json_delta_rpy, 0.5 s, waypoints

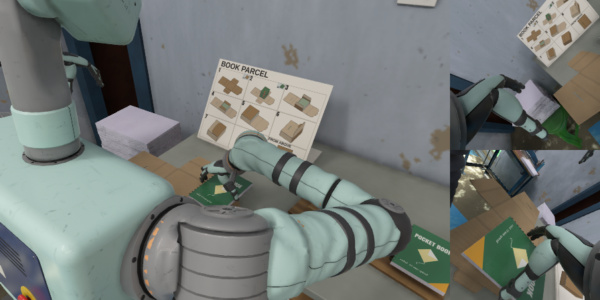R 399 3 881, 9 0 -100, 11 99 1, 81, tips 12 -21 98, 18 97 100, 4 97 101. L 329 398 1102, 0 0 -100, -100 0 0, 81, tips 13 10 103, 18 -89 104, 3 -89 105. Base. Camera -86 -346 1433, 68 46 -58, 56 -83 0

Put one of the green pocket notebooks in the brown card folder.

{"right": {"position": {"x": -24.9, "y": 122.8, "z": -3.7}, "rotation": {"roll": 0.3, "pitch": 0.0, "yaw": 2.6}, "thumb": {"thumb_x": 0.3, "thumb_y": 16.1, "thumb_z": 5.3}, "index": {"index_x": -0.5, "index_y": -15.2, "index_z": 4.7}, "middle": {"middle_x": -0.1, "middle_y": -7.8, "middle_z": 2.2}}, "left": {"position": {"x": -0.1, "y": 0.0, "z": 0.0}, "rotation": {"roll": -0.1, "pitch": 0.0, "yaw": 0.0}}, "base": {"forward": 0.0, "left": 0.2, "turn_left": 0.0}}
